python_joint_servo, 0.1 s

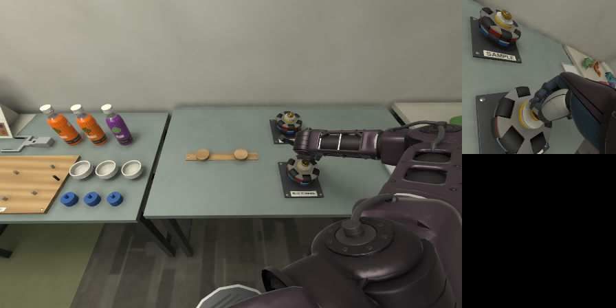R joints 38 81 -73 98 36 -69 118, 370 -515 103, 1 0 -100, 19 -98 0, 0, tips 22 40 99, 19 47 103, 6 54 104, -8 36 47, -18 35 43. Torso joints 752. Base. Head -31 50. Camera 121 -46 689, 55 -32 -77, -51 -86 0
arm.servo_j([0.668, 1.420, -1.277, 1.711, 0.635, -1.202, 2.053])
arm.gripper.move(0.000)
arm.move_thumb(0.022, 0.040, 0.099)
arm.move_index(0.019, 0.047, 0.103)
arm.move_middle(0.006, 0.054, 0.104)
arm.move_ring(-0.008, 0.036, 0.047)
arm.move_little(-0.018, 0.035, 0.043)
torso.move(0.752)
base.move(0.000, 0.000, 0.000)
head.move(-0.537, 0.874)

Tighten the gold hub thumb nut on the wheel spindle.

arm.servo_j([0.664, 1.432, -1.281, 1.732, 0.639, -1.210, 2.060])
arm.move_thumb(0.016, 0.033, 0.101)
arm.move_index(0.019, 0.050, 0.104)
arm.move_middle(0.005, 0.053, 0.103)
arm.move_ring(-0.008, 0.035, 0.050)
arm.move_little(-0.018, 0.034, 0.044)
